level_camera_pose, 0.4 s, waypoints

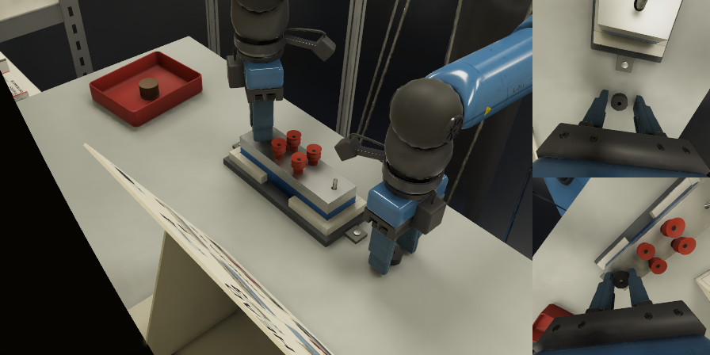R -3 534 708, 1 100 -2, 15 -2 -99, 27. L 174 592 512, 0 100 0, 76 0 65, 46. Base. Camera 608, 1 67 74, 100 -1 0
R499633427501600498515498401027 L543648378500600500576500565046 B500500500

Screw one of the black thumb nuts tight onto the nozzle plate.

R499633427501600498453499412023
